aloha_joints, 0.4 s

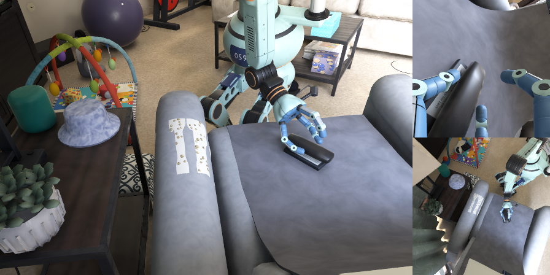R joints -26 54 119 143 65 -129, 396 382 509, 37 82 -44, 88 -15 45, 66, tips 0 -42 147, 34 20 146, -36 21 147. Torso joints 7. Camera 1088 493 1025, -66 -44 -61, -54 84 -3
[-0.450, 0.941, 2.081, 2.502, 1.131, -2.259, 0.47, 0.000, -0.042, 0.147, 0.034, 0.020, 0.146, -0.036, 0.021, 0.147, 0.007]

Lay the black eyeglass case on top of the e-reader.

[-0.439, 0.749, 2.229, 2.477, 1.096, -2.227, 0.52, 0.000, -0.045, 0.147, 0.038, 0.022, 0.147, -0.039, 0.022, 0.147, 0.007]
